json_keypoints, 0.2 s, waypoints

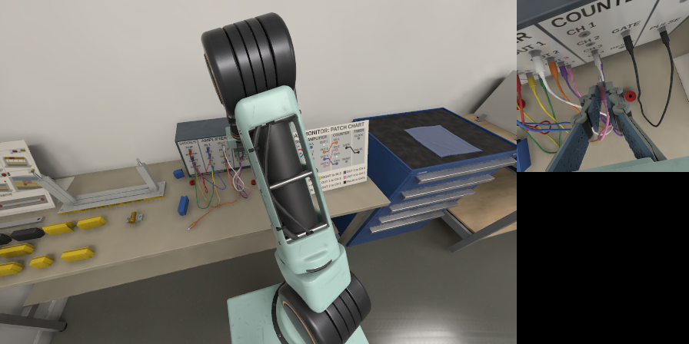R 618 38 165, 35 -3 -94, -8 -100 0, 10. Base. Head -14 46. Camera -2 115 707, 68 -17 -72, -25 -97 0
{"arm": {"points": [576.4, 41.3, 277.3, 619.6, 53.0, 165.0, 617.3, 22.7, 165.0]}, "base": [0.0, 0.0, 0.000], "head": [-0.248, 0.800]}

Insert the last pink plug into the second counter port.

{"arm": {"points": [600.4, 36.0, 264.2, 645.8, 45.2, 153.0, 645.4, 24.9, 153.0]}, "base": [0.2, 0.0, 0.000], "head": [-0.248, 0.799]}
